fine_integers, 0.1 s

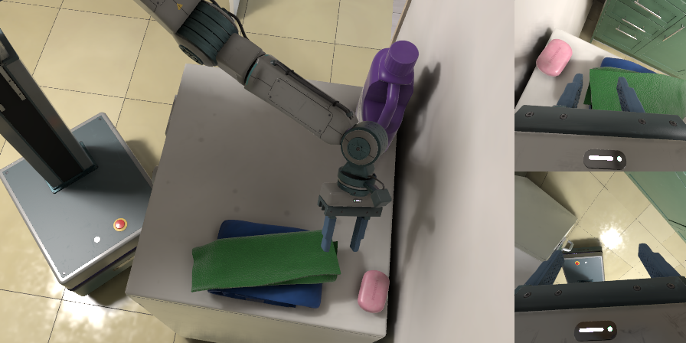R 724 -239 1085, 0 0 -100, 0 -100 0, 110. L 780 399 980, 47 -51 -72, -51 -82 25, 50. Camera 902 110 1922, -33 24 -91, 59 81 0
72411,-23930,108478,31394,7,-30,11000,78035,39869,97956,25142,-5784,8516,4998

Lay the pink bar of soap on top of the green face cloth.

72441,-23942,108449,31399,3,-18,11000,79331,40138,100829,26287,-4010,8757,7098
